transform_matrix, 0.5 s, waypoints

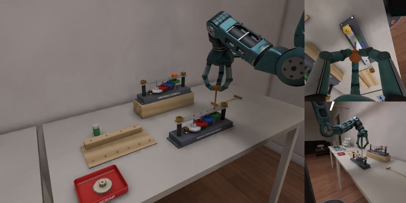R 408 -5 986, 0 1 -100, -56 83 1, 21, tips 0 -18 151, 16 9 150, -18 10 151. Base. Camera -151 546 1257, 83 -39 -40, -44 -90 -3
matrix: -0.828 -0.561 -0.001 0.408 -0.561 0.828 0.009 -0.005 -0.004 0.008 -1.000 0.986; gripper: 0.021; thumb: 0.000 -0.018 0.151; index: 0.016 0.009 0.150; middle: -0.018 0.010 0.151
base: 0.000 0.000 0.000

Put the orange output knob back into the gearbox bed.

matrix: -0.828 -0.561 -0.001 0.408 -0.561 0.828 0.009 -0.006 -0.004 0.008 -1.000 0.979; gripper: 0.006; thumb: -0.001 0.006 0.137; index: -0.016 -0.004 0.128; middle: 0.017 -0.011 0.122
